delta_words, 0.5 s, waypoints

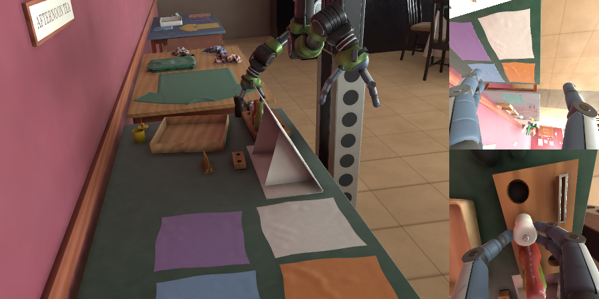R 84 647 1827, 5 100 2, 100 -5 8, 31, tips 0 -24 145, 12 24 147, -12 23 147. L 319 400 1121, -14 89 -44, 99 9 -12, 126, tips 0 75 145, 12 -74 147, -12 -74 147. Base. Camera 743, -3 42 90, 100 7 0

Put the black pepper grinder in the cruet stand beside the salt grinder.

R right 0 open 18t500491500i500509500m500509500 L right 0 tipaway 0 B500500500
